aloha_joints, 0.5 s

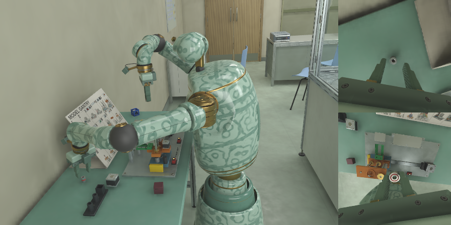R joints 141 7 -89 101 -87 107 39, 359 39 297, 0 0 -100, 36 -93 0, 25. L joints 105 45 -102 84 -112 79 -16, 621 265 44, 17 -12 -98, -54 -84 1, 41. Torso joints 213. Base. Camera 51 1217 704, 17 -91 -37, -99 -15 -8
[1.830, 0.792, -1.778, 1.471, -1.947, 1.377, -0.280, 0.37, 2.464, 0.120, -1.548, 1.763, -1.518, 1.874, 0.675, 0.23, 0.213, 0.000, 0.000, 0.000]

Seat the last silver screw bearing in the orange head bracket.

[1.830, 0.792, -1.778, 1.471, -1.947, 1.377, -0.279, 0.37, 2.481, -0.119, -1.486, 1.604, -1.501, 1.866, 0.385, 0.15, 0.213, 0.000, 0.000, 0.000]
